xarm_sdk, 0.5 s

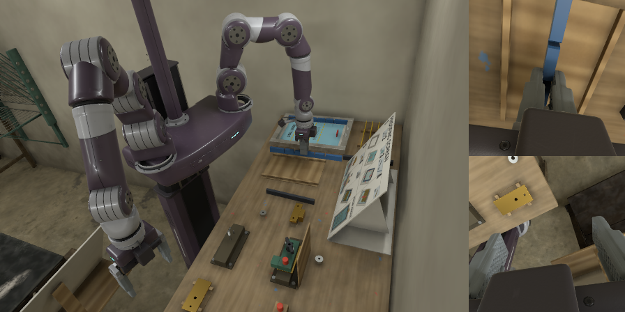R 322 -433 297, 0 0 -100, 0 -100 0, 94. L 241 357 100, -1 -2 -100, 29 -96 1, 11. Base. Camera 822 -565 904, -60 55 -59, 75 65 -15
right.set_servo_cartesian([322.1, -432.8, 296.5, -179.9, 0.1, 0.0])
right.set_gripper_position(850)
left.set_servo_cartesian([240.6, 357.3, 99.5, 179.2, 0.8, 17.1])
left.set_gripper_position(97)
base.move(0.0, 0.0, 0.0)

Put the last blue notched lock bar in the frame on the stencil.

right.set_servo_cartesian([322.2, -432.3, 296.9, -180.0, 0.1, 0.0])
left.set_servo_cartesian([187.0, 454.1, 94.1, 179.6, 1.5, 16.9])
left.set_gripper_position(0)
base.move(0.1, -0.2, 0.0)
